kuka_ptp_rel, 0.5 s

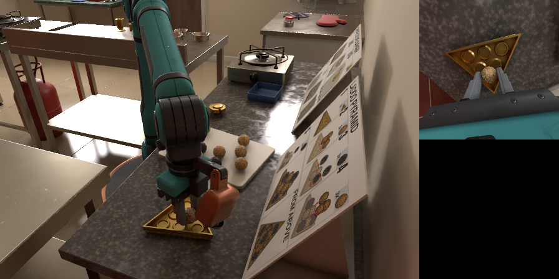R joints -1 1 107 0 72 -35, 657 12 38, 0 0 -100, -59 81 0, 34. Camera 1147 -57 528, -82 20 -53, 25 97 -2

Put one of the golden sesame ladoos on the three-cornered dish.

PTP_REL {A1 1.50, A2 -2.01, A3 1.31, A4 0.00, A5 0.72, A6 -1.50}
GRIP(31.3)
